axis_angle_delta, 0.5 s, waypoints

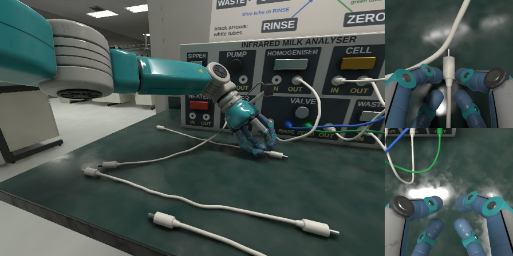R 448 -368 230, 57 0 -82, -57 -71 -40, 22, tips 0 -18 123, 18 0 123, 0 18 123, -18 0 123. L 560 -24 22, -17 -68 -71, -81 -32 50, 22, tips 0 18 123, 18 0 123, 0 -18 123, -18 0 123. Base. Head 19 19. Camera 166 30 193, 89 31 -33, 32 -95 0

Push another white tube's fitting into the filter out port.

right position: 0.0 0.0 0.0; gripper: 2.3; thumb: 0.0 0.0 0.0; index: 0.0 0.0 0.0; middle: 0.0 0.0 0.0; ring: 0.0 0.0 0.0
left position: -0.2 -1.0 -0.2; thumb: 0.0 0.0 0.0; index: 0.0 0.0 0.0; middle: 0.0 0.0 0.0; ring: 0.0 0.0 0.0
